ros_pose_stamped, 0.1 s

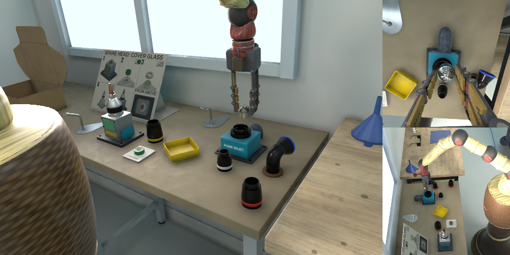R 629 -348 160, 2 -1 -100, -10 -100 1, 42. Base. Camera -232 -583 515, 81 40 -43, 41 -91 -8
pose: {position: {x: 0.6292, y: -0.3482, z: 0.1597}, orientation: {x: 0.999, y: -0.048, z: 0.008, w: 0.006}}
gripper: {position: 0.0416}
base: {forward: 0.0000, left: 0.0000, turn_left: 0.000}

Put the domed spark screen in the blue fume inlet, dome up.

pose: {position: {x: 0.6191, y: -0.3334, z: 0.1499}, orientation: {x: 0.999, y: -0.045, z: 0.004, w: 0.004}}
gripper: {position: 0.0263}
base: {forward: -0.0001, left: -0.0002, turn_left: 0.000}
